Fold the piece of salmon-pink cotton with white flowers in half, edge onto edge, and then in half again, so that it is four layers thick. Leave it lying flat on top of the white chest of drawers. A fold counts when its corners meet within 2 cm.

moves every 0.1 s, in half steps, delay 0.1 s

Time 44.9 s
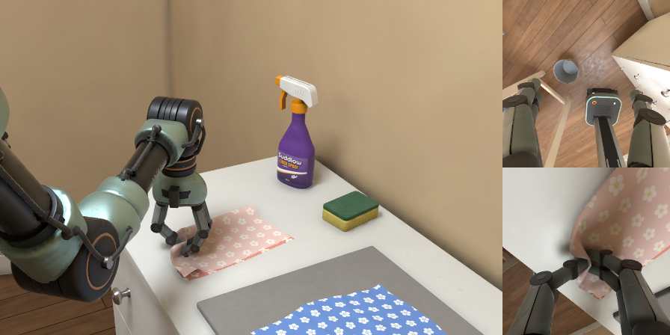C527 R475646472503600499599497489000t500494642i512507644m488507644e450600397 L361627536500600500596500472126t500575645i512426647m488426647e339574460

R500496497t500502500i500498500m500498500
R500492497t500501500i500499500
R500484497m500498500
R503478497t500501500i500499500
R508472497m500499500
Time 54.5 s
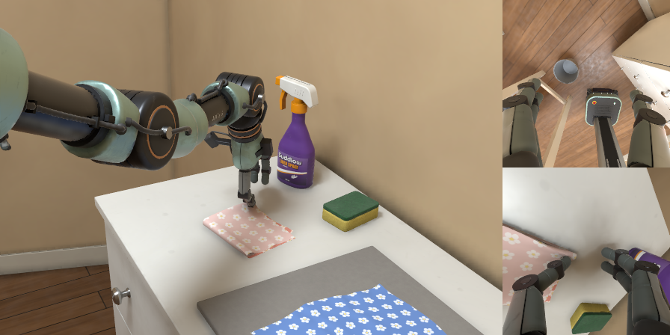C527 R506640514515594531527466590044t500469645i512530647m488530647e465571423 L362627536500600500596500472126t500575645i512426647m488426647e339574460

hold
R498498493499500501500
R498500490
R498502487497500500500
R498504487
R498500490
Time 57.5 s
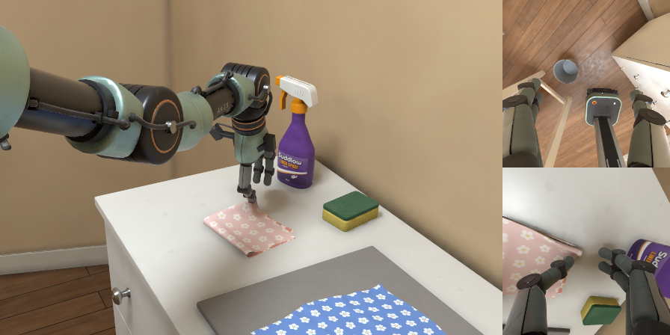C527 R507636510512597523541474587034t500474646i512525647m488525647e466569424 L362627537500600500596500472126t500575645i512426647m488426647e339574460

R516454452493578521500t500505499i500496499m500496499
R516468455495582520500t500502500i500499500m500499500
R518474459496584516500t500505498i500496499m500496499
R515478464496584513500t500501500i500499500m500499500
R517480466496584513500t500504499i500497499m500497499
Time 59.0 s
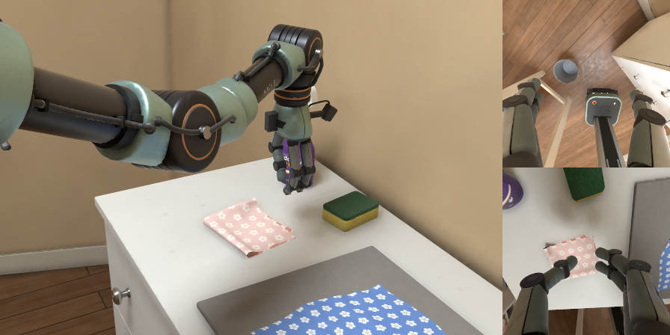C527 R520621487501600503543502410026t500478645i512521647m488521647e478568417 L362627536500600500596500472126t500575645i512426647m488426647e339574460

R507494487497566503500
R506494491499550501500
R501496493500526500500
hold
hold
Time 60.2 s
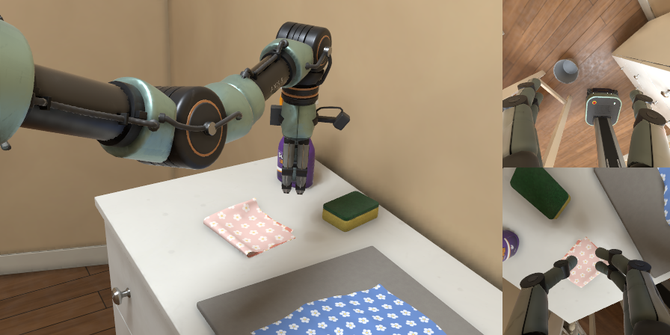C527 R522619485500600501491501400026t500478645i512521647m488521647e480567416 L362627536500600500596500472126t500575645i512426647m488426647e339574460

R497502497 L497502497
R497516497e499508507 L497514497e501510504
R497532497e499526507 L497532497e501528504
R497544497e497536506 L499546499e501538504
R497546497e497536506 L499548499e501536504
R497544497e497534506 L500544497e500536503
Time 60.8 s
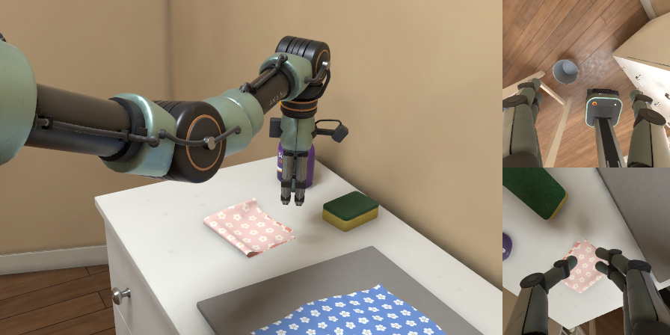C527 R522626485500600501491501400026t500478645i512521647m488521647e479573417 L362634536500600500596500472126t500575645i512426647m488426647e339580460

R499540496500500500500e499532507 L499540496e500536503
R499536496e499534507 L499536496e501536504
R497528497e500534506 L497530497e501536504
R497516497e500526506 L499516499e501526504
L499502499
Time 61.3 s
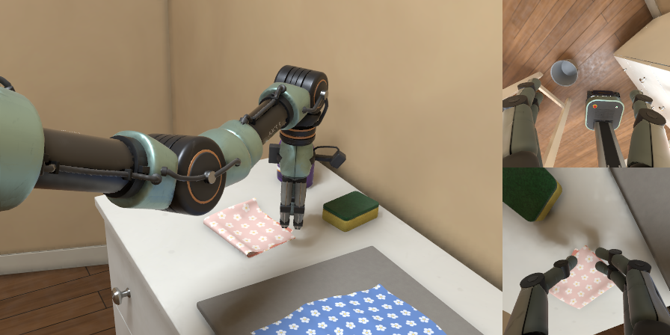C527 R522638485500600501491501400026t500478645i512521647m488521647e479584417 L362645536500600500596500472126t500575645i512426647m488426647e339591460

hold
hold
hold
R497500497
R496508499497506500500
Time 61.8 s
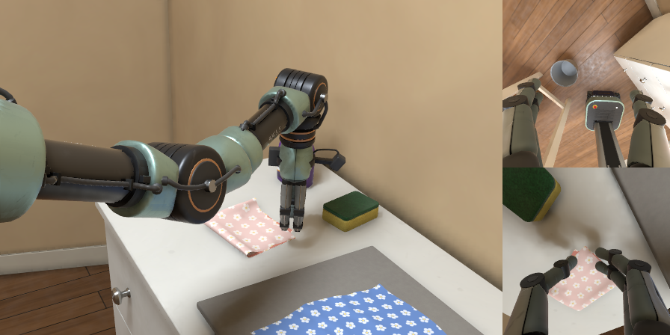C527 R522638485500600501491501400026t500478645i512521647m488521647e480585417 L362645536500600500596500472126t500575645i512426647m488426647e339593460

R494516497496514499500
R494518497496516499500
R494520497496516501500
R494516497497514500500
R494512497497510500500
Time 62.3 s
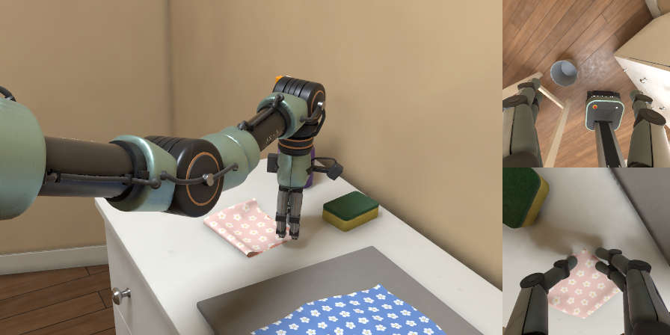C527 R522643485499600497480497402026t500478645i512521647m488521647e479583419 L362646536500600500596500472126t500575645i512426647m488426647e339593460

hold
R497498497500502500500
R497498494
hold
hold
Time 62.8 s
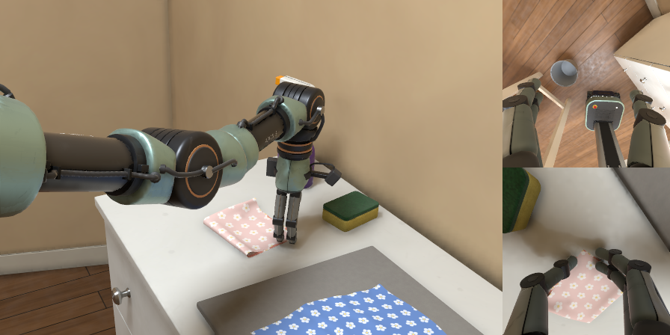C527 R521645485499600496475496403026t500478645i512521647m488521647e478582420 L362646536500600500596500472126t500575645i512426647m488426647e339593460

hold
R497498494
hold
R497500494
R499502496501500499500
R499502496
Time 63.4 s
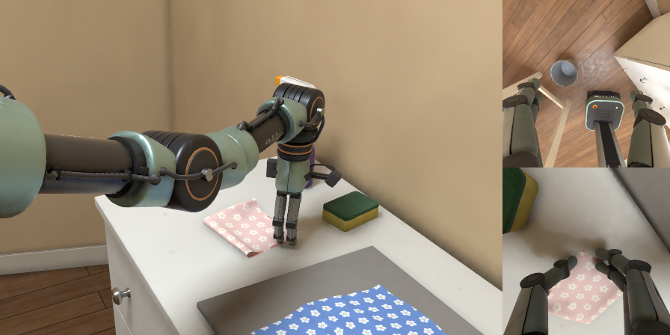C527 R521645484499600496475496403026t500478645i512521647m488521647e478583419 L362646536500600500596500472126t500575645i512426647m488426647e339593460

R499504496
hold
hold
Rt500498501
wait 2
R497504494499502501500t500501500i500497499m500498499
R497504492499508501500t500504499i500495499m500495499
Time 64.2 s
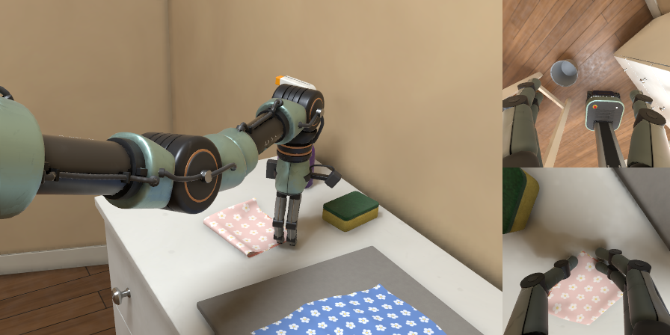C527 R521645485500600497475497403025t500479645i512521647m488521647e478583419 L361646536500600500596500472126t500575645i512426647m488426647e339593460

R497504489497510500500t500505499
R498502487497510500500i500496499m500496499
R497502489499508501500t500504499i500497499m500497499
Ri500497499m500497499
R497504494
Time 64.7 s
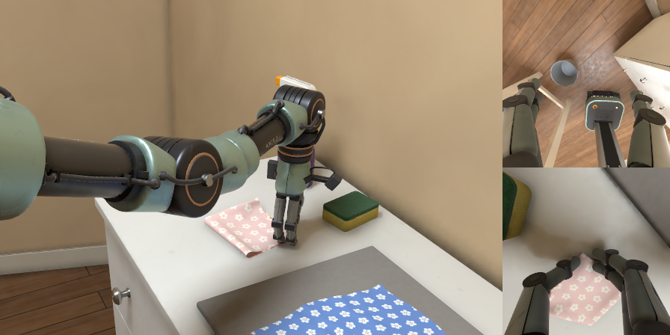C527 R521646484499600497468496405016t500483644i512516646m488516646e479584418 L362646536500600500596500472126t500575645i512426647m488426647e339593460

hold
Rt500501500
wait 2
R496496496
R496490496
R496478496
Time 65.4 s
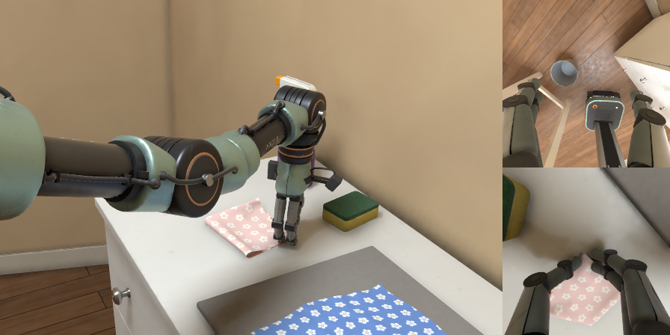C527 R521646483499600496468496405012t500485643i512514645m488514645e479584418 L362646536500600500596500472126t500575645i512426647m488426647e339593460

R496466496t500496502i500503501m500503501
R497452497
R497452497
R497472497m500502501
hold
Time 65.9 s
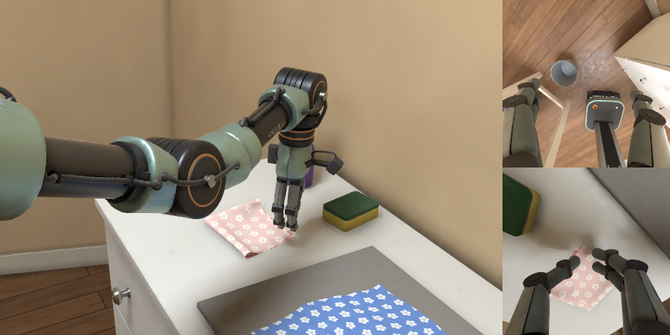C527 R521637483499600496468496405017t500482645i512517646m488516646e479584418 L362646536500600500596500472126t500575645i512426647m488426647e339593460

hold
R499490499
R499482499
R499472499
R500466497
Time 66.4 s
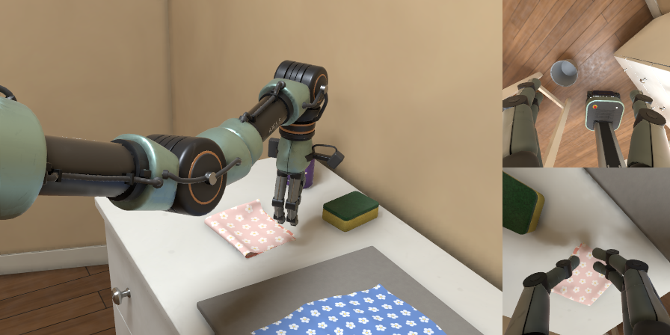C527 R521635484498600496468496405018t500482645i512517646m488518647e480583418 L362646536500600500596500472126t500575645i512426647m488426647e339593460

R499474496
hold
R497498497
hold
R496496499501496499500t500496500i500504500m500503500
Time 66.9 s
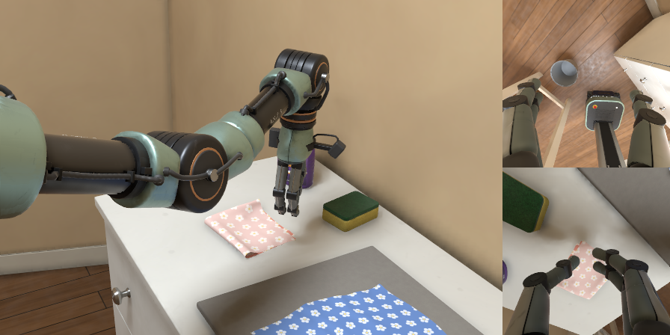C527 R521630483498600496468496405018t500482645i512517646m488518647e480582418 L362646536500600500596500472126t500575645i512426647m488426647e339593460

R493496502503482497500
R490498507506466497500m500503500
R485498513507444496500
R479498519507426493500
R478496523507418490500
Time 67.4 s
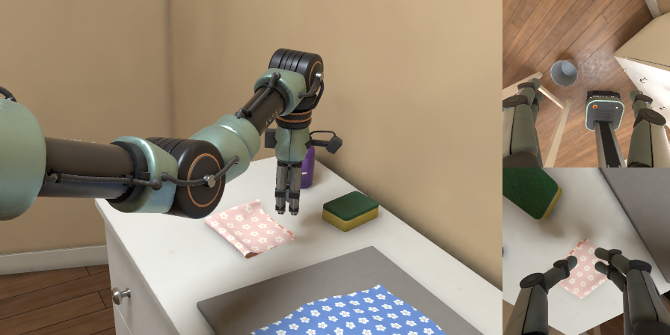C527 R520630486501600500492500400026t500478645i512521646m488520647e479585418 L362646536500600500596500472126t500575645i512426647m488426647e339593460

R479496524507416490500
R483498523507420490500
R483498523506420489500
R485498524504418487500
R488498527503416489500
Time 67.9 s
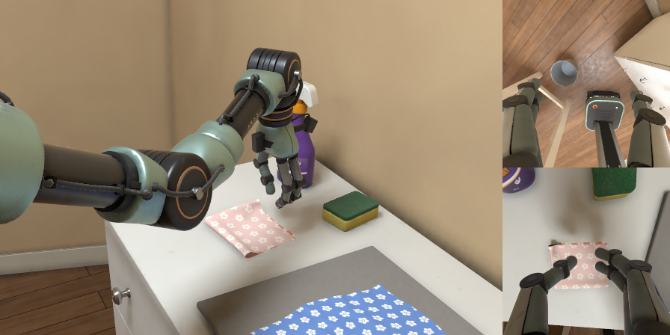C527 R515630493508599509563502423026t500478645i512521646m488521647e475589418 L362646536500600500596500472126t500575645i512426647m488426647e339593460

R489500528501418487500
R490500530501420484500
R492500531501418484500
R495502534500418483500
R496502535500418483500
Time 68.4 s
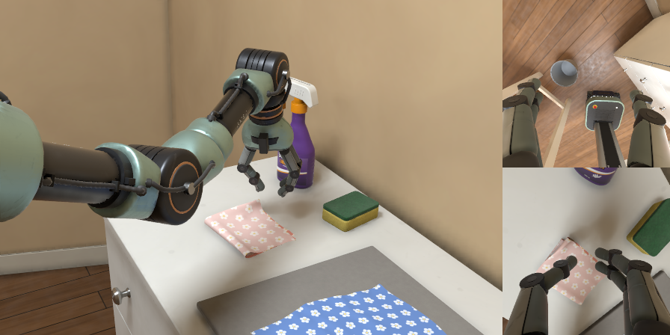C527 R513631501511598517599491488026t500478645i512521646m488521647e472588421 L362646536500600500596500472126t500575645i512426647m488426647e339593460

R498502534498420482500
R500500525498438484500
R499500518500456489500
R497498509500474494500
hold
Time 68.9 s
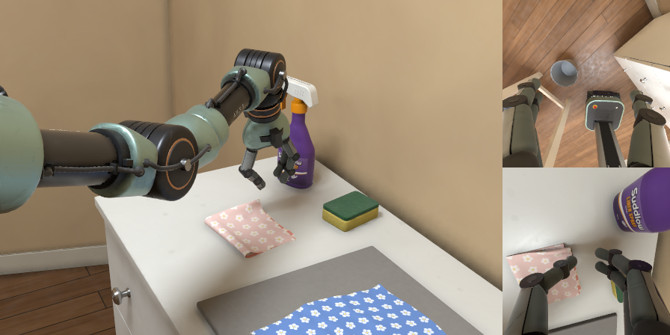C527 R513632510512597523584478549026t500478645i512521646m488521647e471582425 L362646536500600500596500472126t500575645i512426647m488426647e339593460

hold
R499498496
R499500496
R498508493
R500518489
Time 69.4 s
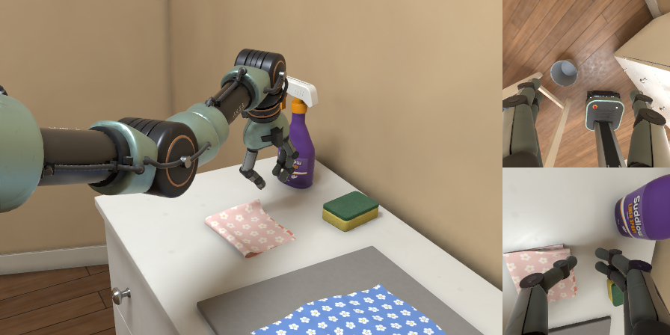C527 R513632511512597523582477552026t500478645i512521646m488521647e471581425 L362646536500600500596500472126t500575645i512426647m488426647e339593460

R501526487
R501530487
R500530489500502500500
R500528492
R497522494
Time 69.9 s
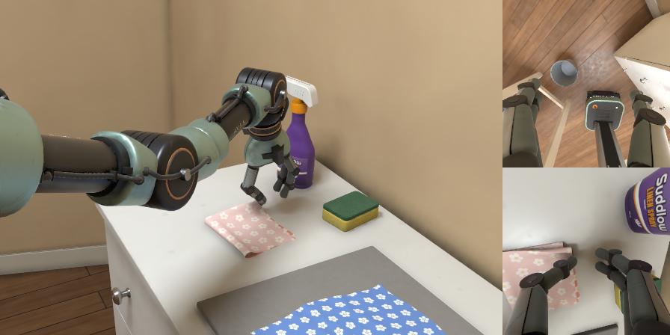C527 R514640508512597523583477551026t500478645i512521646m488521647e471585423 L362646536500600500596500472126t500575645i512426647m488426647e339593460

R499514496
R497506497
hold
hold
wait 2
R499498496501498499500
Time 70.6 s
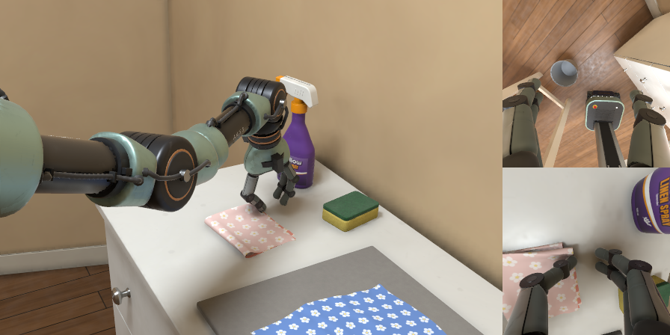C527 R514643508512597523583477551026t500478645i512521646m488521647e470585423 L362646536500600500596500472126t500575645i512426647m488426647e339593460

hold
R497500497
R497500497
R497502497
hold
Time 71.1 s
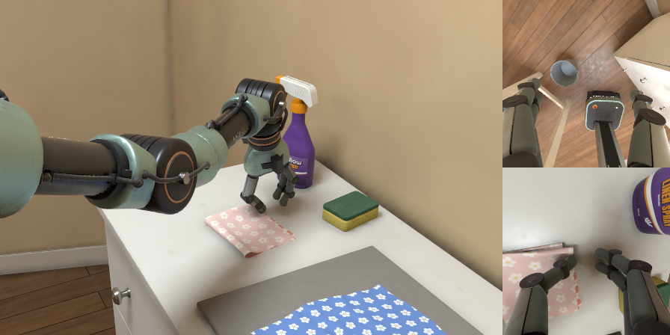C527 R514644508513596523582477552026t500478645i512521646m488521647e470586423 L362646536500600500596500472126t500575645i512426647m488426647e339593460

hold
hold
R500500497499500499500
R499500499497502500500
Rt500499501
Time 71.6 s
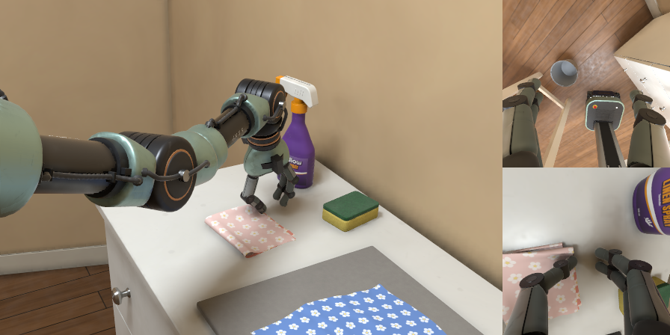C527 R514644509513597523582477552026t500478645i512521646m488521647e470585423 L362646536500600500596500472126t500575645i512426647m488426647e339593460

Rt500499501
R499500496
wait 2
R497502494
R494502494501498499500t500498501
R493502493
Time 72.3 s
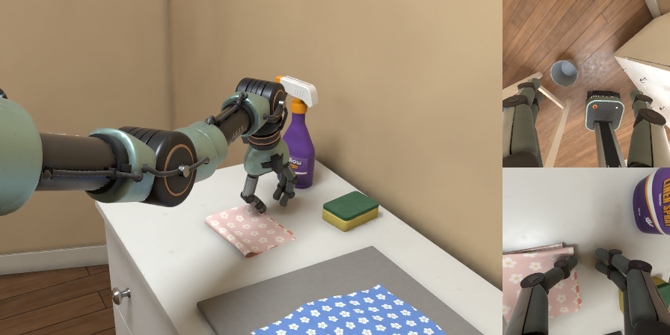C527 R514644509513597522583477552025t500479645i512521646m488521647e470584424 L362646536500600500596500472126t500575645i512426647m488426647e339593460

R490502493501500501500
R490502493t500496501
R494502494500500500500
Rt500495501
hold
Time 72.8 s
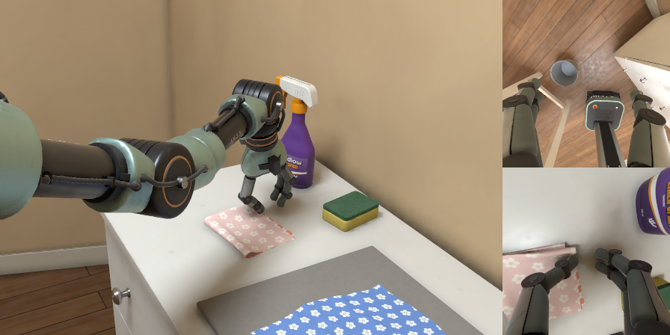C527 R512644508513596523582477552024t500480645i512521646m488521647e470587422 L362646536500600500596500472126t500575645i512426647m488426647e339593460

Rt500494502
hold
Rt500494502
R496500496
R497494494t500494501
R497482494t500491501i500503500m500503500
R499464496t500492500
R494444497t500494499i500508500m500508500
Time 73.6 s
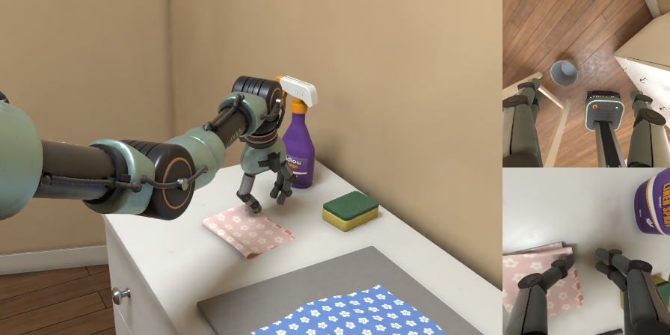C527 R512642508512597523582477552032t500472646i512522646m488522647e470588422 L362646536500600500596500472126t500575645i512426647m488426647e339593460

R484424496t500497499i500508500m500507500
R474418492t500499499m500506500
R467418491
R469430492
R476448493
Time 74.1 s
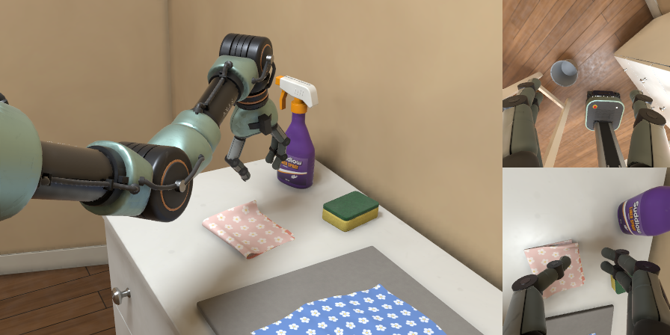C527 R507622507513596523582477552044t500468645i512530646m488530647e469588422 L362646536500600500596500472126t500575645i512426647m488426647e339593460

R484470493
R493486496
hold
R499498499
hold
